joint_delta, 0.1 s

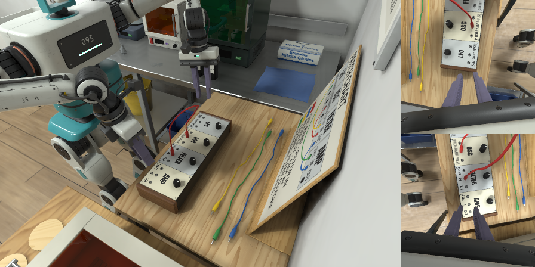R joints 117 47 -114 100 107 -71 -26, 507 -204 141, 16 16 -97, 95 -28 10, 28. L joints 114 35 -110 97 105 -74 -17, 507 140 140, 14 -10 -99, -96 -26 -11, 28. Torso joints 358. Base. Camera 882 -509 657, -38 62 -69, 87 49 -4

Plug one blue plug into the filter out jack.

R496450498438507448445500 L502463488436506444429500 B500500500
